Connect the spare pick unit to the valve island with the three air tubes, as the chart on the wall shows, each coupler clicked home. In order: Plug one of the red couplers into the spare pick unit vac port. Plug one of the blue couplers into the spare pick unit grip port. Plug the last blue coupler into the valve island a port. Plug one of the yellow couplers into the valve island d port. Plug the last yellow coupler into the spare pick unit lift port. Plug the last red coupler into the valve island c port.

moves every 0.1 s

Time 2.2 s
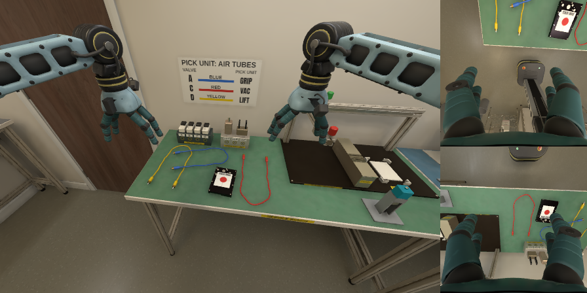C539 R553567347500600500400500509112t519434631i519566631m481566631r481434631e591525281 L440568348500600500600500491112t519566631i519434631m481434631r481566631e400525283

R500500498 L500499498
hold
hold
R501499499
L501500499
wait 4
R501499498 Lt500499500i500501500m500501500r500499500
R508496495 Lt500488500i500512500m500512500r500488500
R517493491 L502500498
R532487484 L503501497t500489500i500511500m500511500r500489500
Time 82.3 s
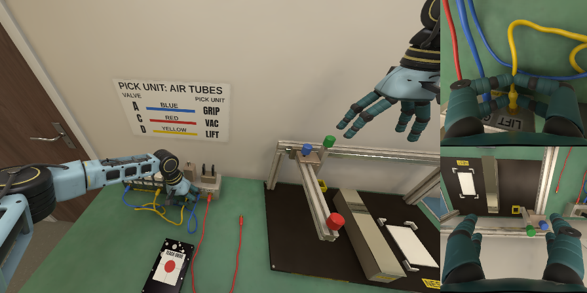C539 R589553331500600500400500509112t519434631i519566631m481566631r481434631e611526263 L467648346520598496403521513000t519507608i519493608m481488608r481511607e407566296

hold
Lt500491492i500515486m500515488r500485488
Lt500499496i500505493m500507494r500494494
L499500498t500510500i500492499m500496500r500506500
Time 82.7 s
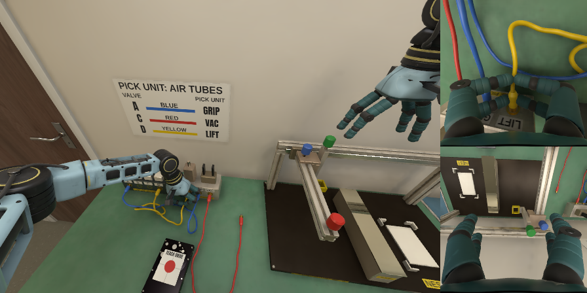C539 R589552331500600500400500509112t519434631i519566631m481566631r481434631e611526263 L467648346520598496403521513000t519508607i519492608m481487608r481511607e407566296

Lt500511501i500486501m500491502r500511502
L500495498501500499500t500515502i500484502m500490502r500511502
L500488498t500509502i500490502
L504479497501500500500t500504501i500496501r500503501
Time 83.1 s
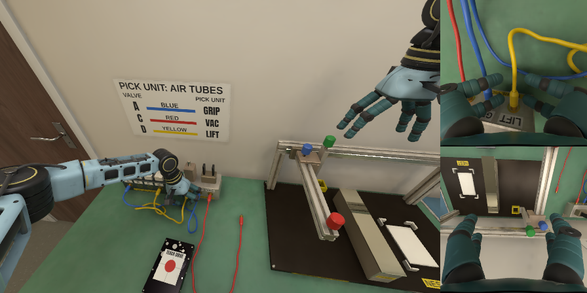C539 R589552331500600500400500509112t519434631i519566631m481566631r481434631e611526263 L468646346521598496403521513028t519523609i519478609m481478609r481522609e407566296

L509474495500500501500m500499500r500501500
L524478488500500503500
L539485480500501505500e521491513
L556492473500501507500e537493520
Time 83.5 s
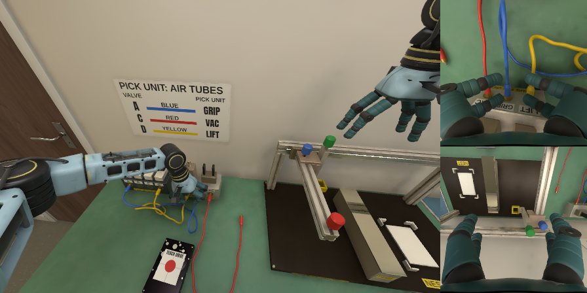C539 R589552331500600500400500509112t519434631i519566631m481566631r481434631e611526263 L476640342517598496403517514028t519522609i519478609m481477609r481522609e409563297

L568496468500502508500
L576498467500502509500
L578499467501502509500
L575500469501502508500e573503514
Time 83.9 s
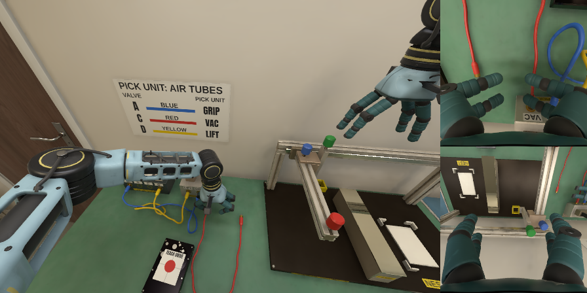C539 R589552331500600500400500509112t519434631i519566631m481566631r481434631e611526263 L500640332506600496402507516028t519522609i519478609m481477609r481522609e426562304

L569501472501502507500e569503507
L554506478501501505500e558505502
L538510484501501504500
L521509491
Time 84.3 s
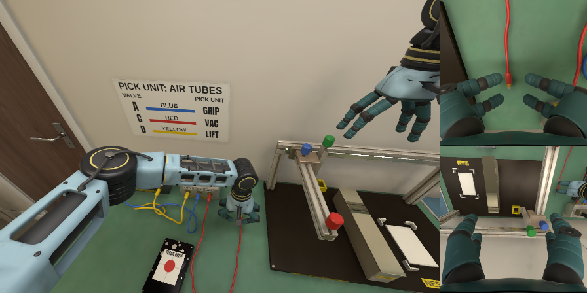C539 R589553331500600500400500509112t519434631i519566631m481566631r481434631e610526263 L517642326499600497401500517028t519522609i519478609m481477609r481522609e446563306

hold
hold
hold
hold
hold
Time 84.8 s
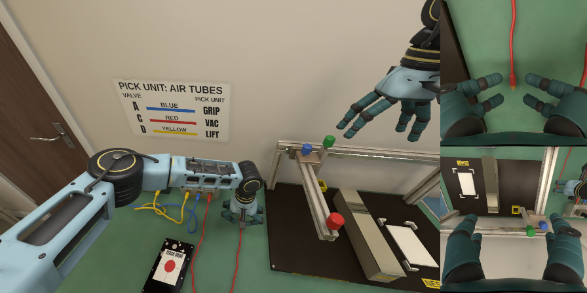C539 R589552331500600500400500509112t519434631i519566631m481566631r481434631e611526263 L519643325499600497402500518028t519522609i519478609m481477609r481522609e449564306

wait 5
L498499499
hold
hold
hold
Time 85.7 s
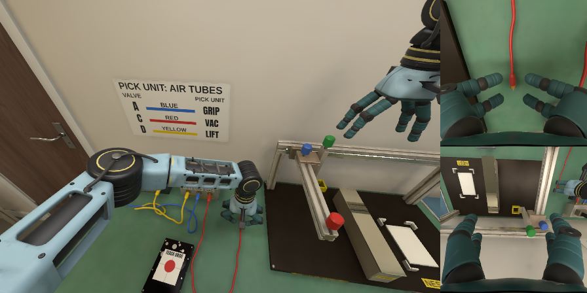C539 R589552331500600500400500509112t519434631i519566631m481566631r481434631e611526263 L519643325499600497402500518028t519522609i519478609m481477609r481522609e449564306

L499507499500498499500
L499516499500497499500
L499525498500496500500
L499530498
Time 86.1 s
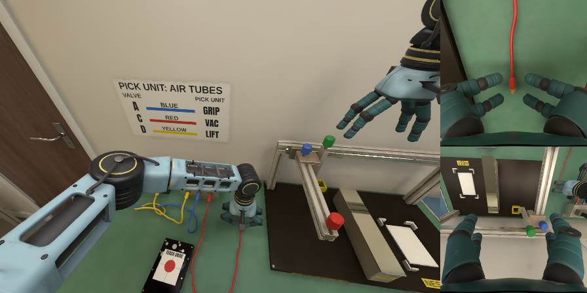C539 R589552331500600500400500509112t519434631i519566631m481566631r481434631e611526263 L519647325500600497401500515028t519522609i519478609m481477609r481522609e449567306

L499529498501498500500
L499525498
L499517498
L499511499t500495500i500505500m500505500r500495500
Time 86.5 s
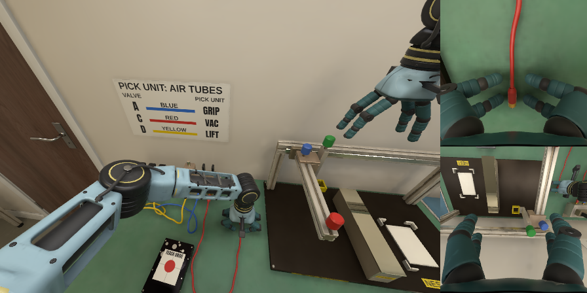C539 R589552331500600500400500509112t519434631i519566631m481566631r481434631e611526263 L519655325500600497401500513028t519522609i519478609m481477609r481522609e451572304

hold
Lt500495500i500505500m500505500r500495500
Lt500495499i500505499m500505500r500495500
Lt500495500i500505500r500495501
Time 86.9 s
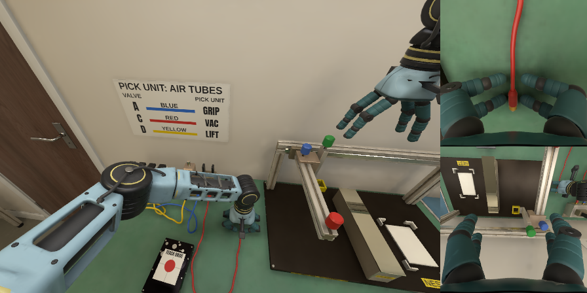C539 R589553331500600500400500509112t519434631i519566631m481566631r481434631e611526263 L519656325500600498401500513017t519516609i519483609m481482609r481517609e451572304

Lt500495500i500505500m500505501
Lt500495500i500505500m500504501r500496501
Lt500495500i500505500m500502501r500496501
L499502499t500495500i500505500m500499500r500495500
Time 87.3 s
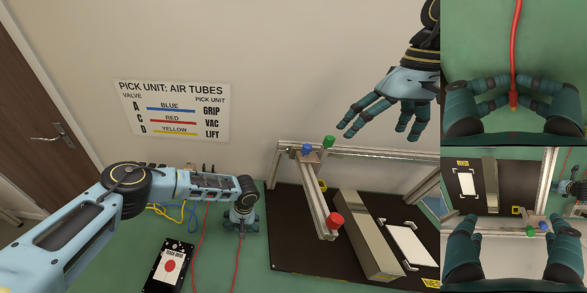C539 R589552331500600500400500509112t519434631i519566631m481566631r481434631e611526263 L519656325500600498401500513005t519510609i519489609m481486609r481513609e452572304

Lt500495500i500505500r500501500
Lt500495499i500505499
Lt500494499i500501499
Lt500495496i500507495m500507496r500492496
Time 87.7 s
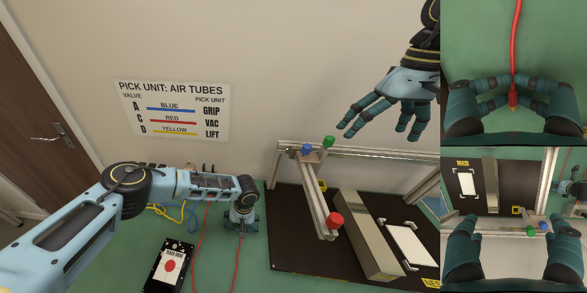C539 R589552331500600500400500509112t519434631i519566631m481566631r481434631e611526263 L519656325500600498401500513000t519507610i519490610m481484609r481513609e452572304

Lt500492492i500514488m500514490r500485490
Lt500489489i500519483m500518486r500481485
hold
hold
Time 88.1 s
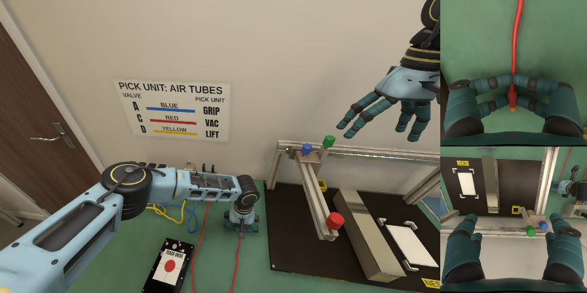C539 R589552331500600500400500509112t519434631i519566631m481566631r481434631e611526263 L519657325500600498401500513000t519506608i519492608m481487607r481510607e452572304

Lr500484487
hold
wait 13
L499494499
L498485499e498490503
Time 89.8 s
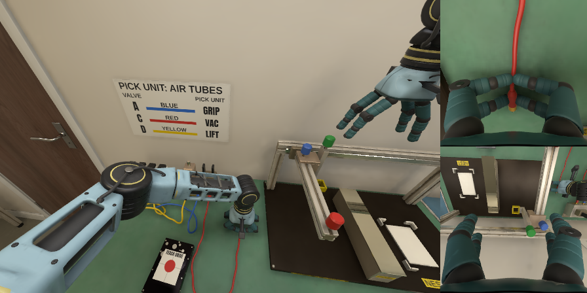C539 R589553331500600500400500509112t519434631i519566631m481566631r481434631e611526263 L519656325500600498401500513000t519506608i519492608m481487607r481510607e451572304

L495470499e491482505
L488459499499500499500e483476507
L472458500499500498500
L455464502499500497500
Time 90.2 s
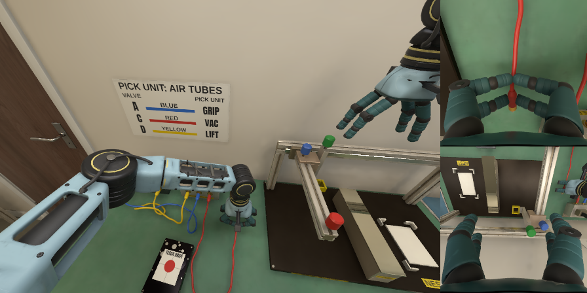C539 R589553331500600500400500509112t519434631i519566631m481566631r481434631e610526263 L514644325501600497401502513000t519506608i519492608m481487607r481510607e445565306

L436476504499500497500
L423487506499500496500e427488490
L416495507499500496500e422490481
L414498509499500495500e425492474
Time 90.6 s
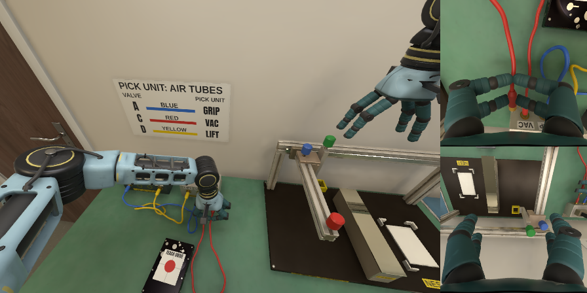C539 R589552331500600500400500509112t519434631i519566631m481566631r481434631e611525263 L490640327506600497401507513000t519506608i519492608m481487607r481510607e422560304

L414499511499500495500
L414499514499500495500
L414500518499500495500
L414500520499500495500
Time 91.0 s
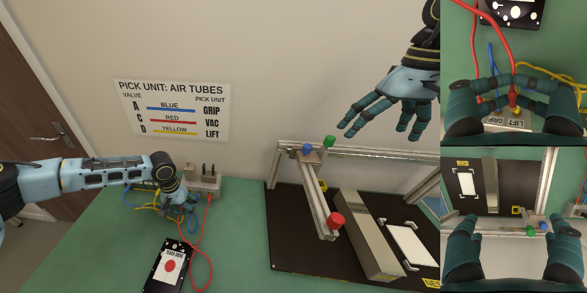C539 R589552331500600500400500509112t519434631i519566631m481566631r481434631e611525263 L463639333513599496402513513000t519506608i519492608m481487607r481510607e400559292

L415501524499501496500e466498469
L417500525499501496500
L423501527499501496500
L431504526499500496500
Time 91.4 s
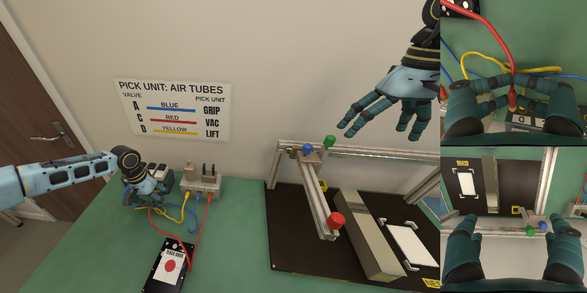C539 R589552331500600500400500509112t519434631i519566631m481566631r481434631e611525263 L437640341518598495403519514000t519506608i519492608m481487607r481510607e390559283

L448512521
L465521515
L481523508501500500500
L492521503
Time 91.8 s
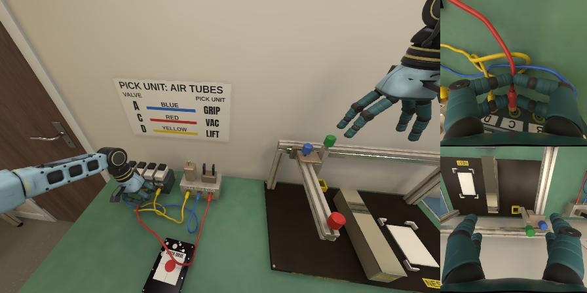C539 R589552331500600500400500509112t519434631i519566631m481566631r481434631e611525263 L425646346521598494403521514000t519506608i519492608m481487607r481510607e390562282

L497513500
hold
L500502499
hold
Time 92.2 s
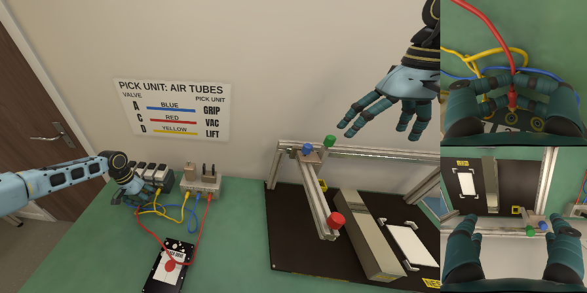C539 R589552331500600500400500509112t519434631i519566631m481566631r481434631e611525263 L425648346520598495403521514000t519506608i519492608m481487607r481510607e391563283

hold
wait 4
L502499499
hold
hold
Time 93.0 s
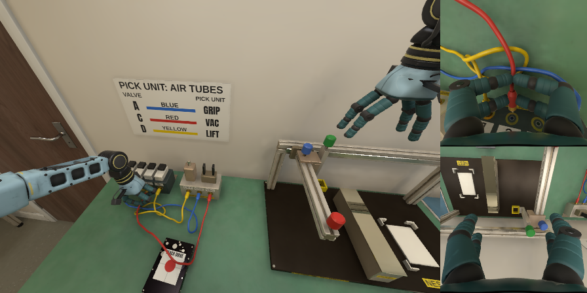C539 R589552331500600500400500509112t519434631i519566631m481566631r481434631e611525263 L425648346520598495403521514000t519506608i519492608m481487607r481510607e391563283

hold
hold
L501499500
L502499502
L502498504
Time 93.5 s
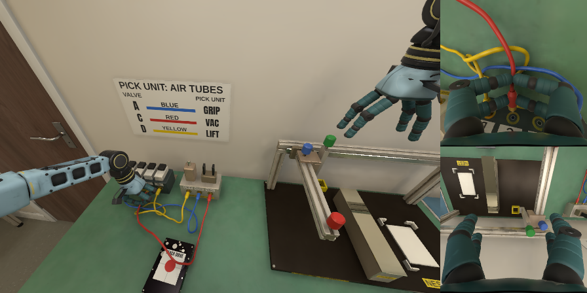C539 R589552331500600500400500509112t519434631i519566631m481566631r481434631e611525263 L426648347520598495403521514000t519506608i519492608m481487607r481510607e391563283

L502498506
L502499506
L502499506
L502499506
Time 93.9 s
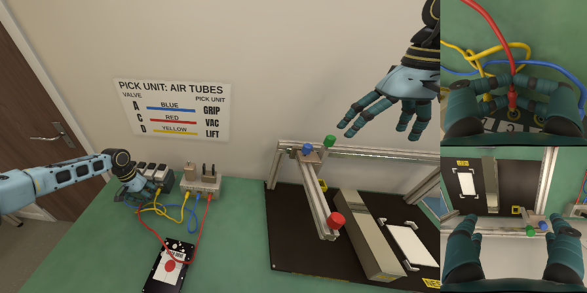C539 R589552331500600500400500509112t519434631i519566631m481566631r481434631e611525263 L426648349520598495403521514000t519506608i519492608m481487607r481510607e393564285

L501499506
L501500506
L501500505
L502499506
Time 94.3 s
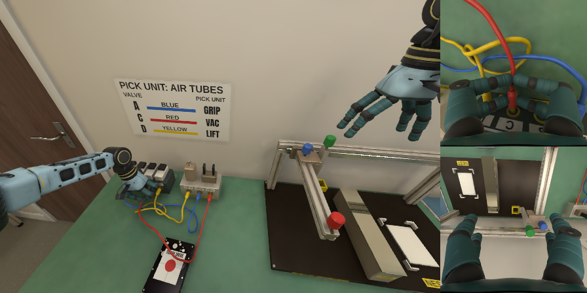C539 R589552331500600500400500509112t519434631i519566631m481566631r481434631e611525263 L426648351520598495403521513000t519506608i519492608m481487607r481510607e394564286

L502499507
L503500508
L503500509
L503500510e509499508
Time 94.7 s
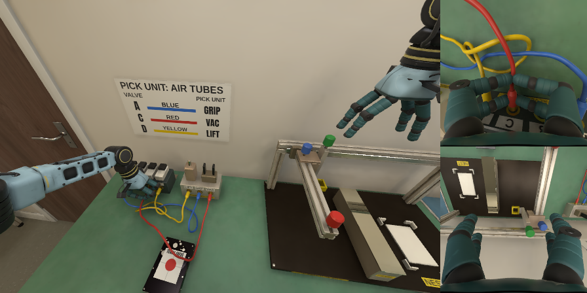C539 R589552332500600500400500509112t519434631i519566631m481566631r481434631e611526265 L427648354520598495403521513000t519506608i519492608m481487607r481510607e396565288

L503499511
L503499509
L503499509
hold
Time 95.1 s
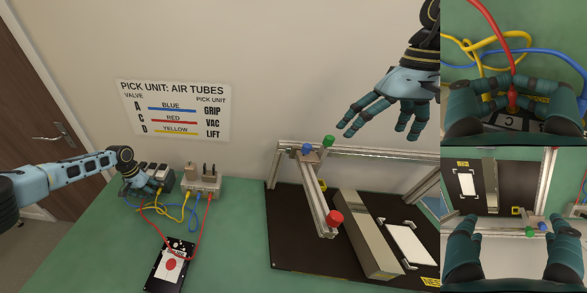C539 R589552332500600500400500509112t519434631i519566631m481566631r481434631e611526266 L427648355520598495403521513000t519506608i519492608m481487607r481510607e397565290

L501501502
L502500501
L502500502
hold
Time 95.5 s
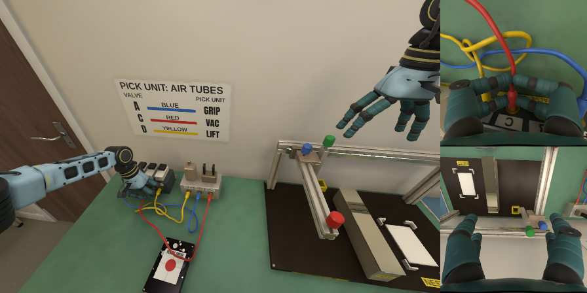C539 R589552332500600500400500509112t519434631i519566631m481566631r481434631e611526264 L426648354520598496403521514000t519506608i519492608m481487607r481510607e396565289

hold
hold
L503499499
L502499496
L502499495
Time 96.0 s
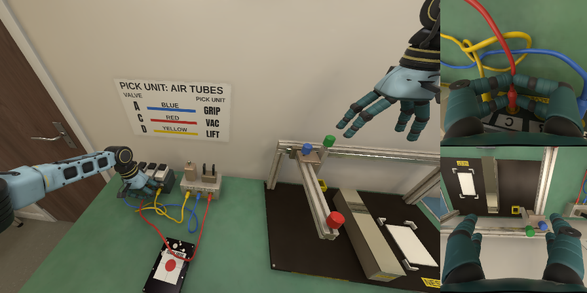C539 R589552332500600500400500509112t519434631i519566631m481566631r481434631e611526264 L427648353520598496403521513000t519506608i519492608m481487607r481510607e396564288

hold
hold
hold
hold
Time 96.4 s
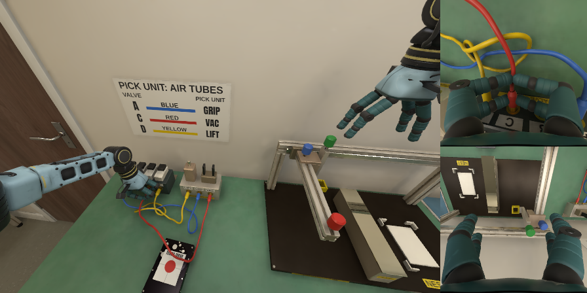C539 R589552331500600500400500509112t519434631i519566631m481566631r481434631e611525263 L426648352520598495403521513000t519506608i519492608m481487607r481510607e395564286

hold
L502499497t500491492i500515486m500515489r500486488
L502499498t500501497i500505494m500506495r500495495
Lt500511500i500492499m500495500r500507500
Lt500514501i500486501m500491502r500511502
L501494498t500515502i500485501m500490502r500512501
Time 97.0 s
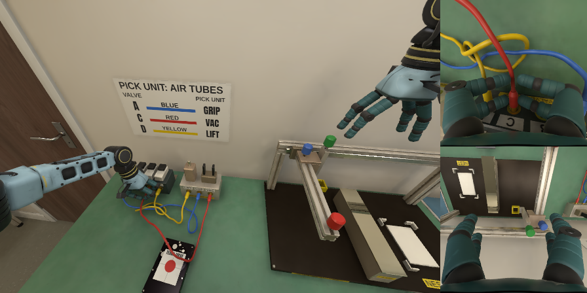C539 R589552331500600500400500509112t519434631i519566631m481566631r481434631e611525263 L427648352520598495403521513013t519515608i519486608m481484607r481515608e395564287

L500487498t500508501m500493502r500508501
L500474497i500496501m500497501r500503501
L499463494501500502500i500500501
L499454484501500505500t500499500i500501500r500499500
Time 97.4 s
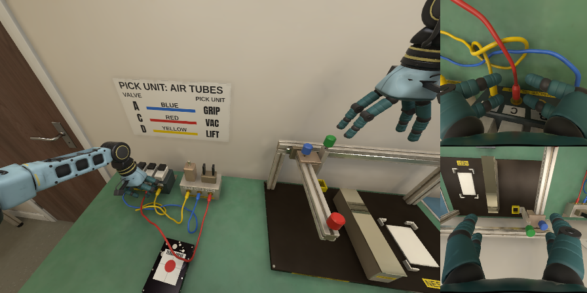C539 R589552331500600500400500509112t519434631i519566631m481566631r481434631e611525263 L427641351520598495403520514030t519523609i519477609m481477609r481523609e393561285

L497450472502500508500i500501500
L496452459502500512500
L495458453503500514500
L495471459502500512500m500501500
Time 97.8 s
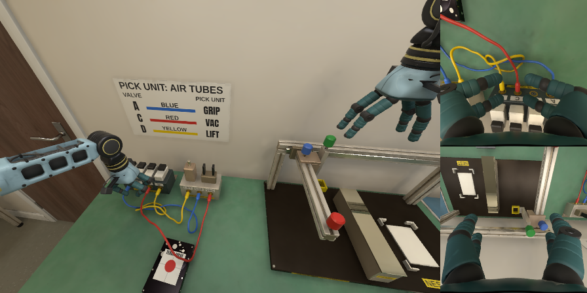C539 R589552331500600500400500509112t519434631i519566631m481566631r481434631e611525263 L425626341508600499401509514028t519522609i519478609m481477609r481522609e385556275

L496483469502500509500
L498492482
hold
L500499496499500501500
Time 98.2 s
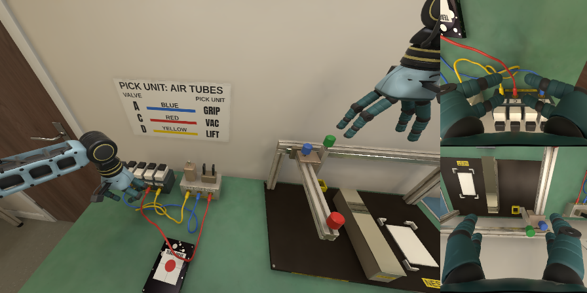C539 R589552331500600500400500509112t519434631i519566631m481566631r481434631e611526264 L424622334501600501401501514028t519522609i519478609m481478609r481522609e382555270

hold
hold
hold
L500499499
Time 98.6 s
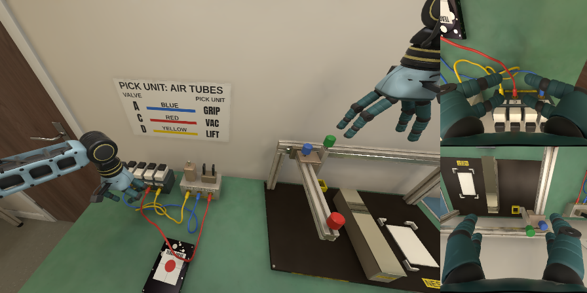C539 R589552331500600500400500509112t519434631i519566631m481566631r481434631e611525263 L424622333500600500401500514028t519522609i519478609m481478609r481522609e382555270

hold
hold
hold
hold
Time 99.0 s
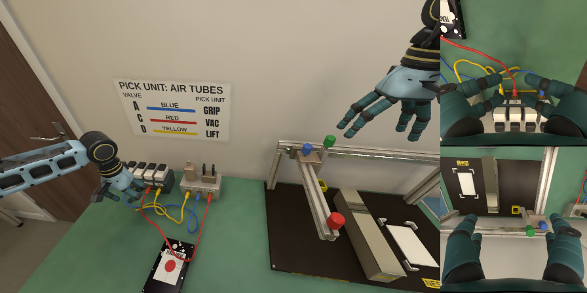C539 R589552331500600500400500509112t519434631i519566631m481566631r481434631e611525263 L424622333500600500401500514028t519522609i519478609m481478609r481522609e382555270

hold
hold
hold
hold
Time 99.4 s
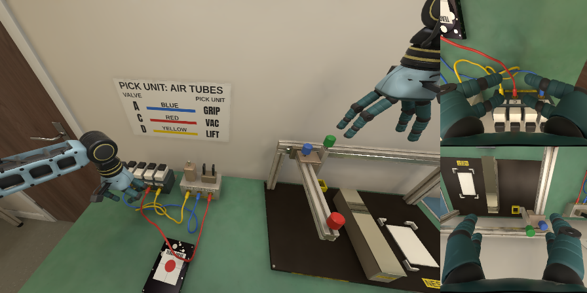C539 R589552331500600500400500509112t519434631i519566631m481566631r481434631e611525263 L424622333500600500401500514028t519522609i519478609m481478609r481522609e382555270

done
